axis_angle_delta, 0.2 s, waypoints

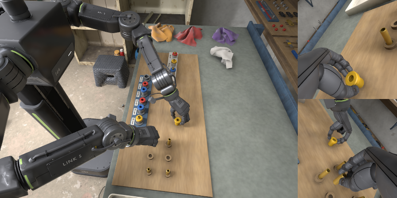R 512 -254 967, 9 5 -99, 88 47 10, 1, tips 12 32 105, 22 47 106, 5 45 105, -9 35 47, -18 35 43. L 623 -116 908, 4 -3 -100, -85 52 -5, 27, tips 13 -18 105, 19 -59 105, 5 -56 105, -8 -34 56, -18 -33 50. Base. Camera 554 -509 1539, -9 61 -79, 99 12 -2

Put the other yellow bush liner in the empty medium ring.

right position: -1.3 4.5 0.9; rotation: 0.31 0.84 0.45 0.2; gripper: 0.0; thumb: 0.5 1.4 -0.5; index: -0.5 -1.4 -0.6; middle: 0.0 0.0 0.0; ring: 0.0 0.0 0.0; little: 0.0 0.0 0.0
left position: -0.6 0.9 1.0; rotation: 0.10 0.26 -0.96 0.5; gripper: 1.0; thumb: 0.1 -1.1 -0.2; index: 0.0 0.5 -0.1; middle: 0.0 0.1 -0.1; ring: 0.0 0.0 -0.2; little: 0.0 0.0 -0.2
base: 0.0 0.0 0.0
